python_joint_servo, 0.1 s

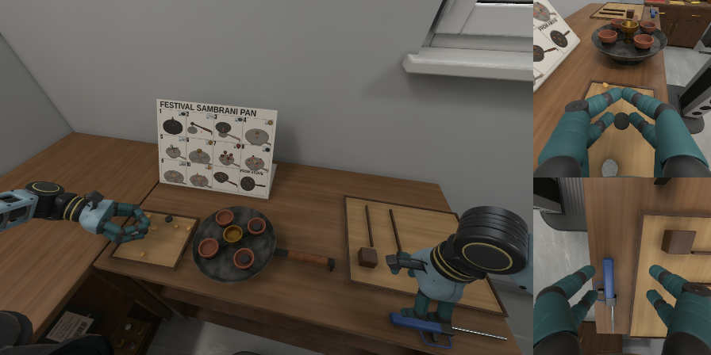R joints 53 75 -62 137 78 -91 57, 334 -246 105, 0 0 -100, 100 4 0, 66, tips 19 -41 132, 19 41 131, -19 41 131, -19 -41 131. L joints 56 93 -90 81 160 -76 -30, 363 412 86, 16 -85 -51, -98 -19 0, 0, tips 19 6 131, 19 -7 131, -19 -18 131, -19 17 131. Torso joints 641. Base. Head 12 45. Camera 132 18 584, 69 15 -71, 21 -98 0
right.servo_j([0.931, 1.314, -1.079, 2.396, 1.367, -1.592, 0.997])
right.gripper.move(0.066)
right.move_thumb(0.019, -0.041, 0.132)
right.move_index(0.019, 0.041, 0.131)
right.move_middle(-0.019, 0.041, 0.131)
right.move_ring(-0.019, -0.041, 0.131)
left.servo_j([0.974, 1.616, -1.563, 1.420, 2.793, -1.327, -0.528])
left.gripper.move(0.000)
left.move_thumb(0.019, 0.006, 0.131)
left.move_index(0.019, -0.007, 0.131)
left.move_middle(-0.019, -0.018, 0.131)
left.move_ring(-0.019, 0.017, 0.131)
torso.move(0.641)
base.move(0.000, 0.000, 0.000)
head.move(0.210, 0.784)

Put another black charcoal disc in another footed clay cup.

right.move_middle(-0.019, 0.042, 0.131)
right.move_ring(-0.019, -0.042, 0.131)
left.servo_j([1.017, 1.667, -1.493, 1.551, 2.744, -1.306, -0.395])
left.move_thumb(0.019, 0.003, 0.129)
left.move_index(0.019, -0.002, 0.129)
left.move_middle(-0.019, -0.011, 0.129)
left.move_ring(-0.019, 0.010, 0.130)
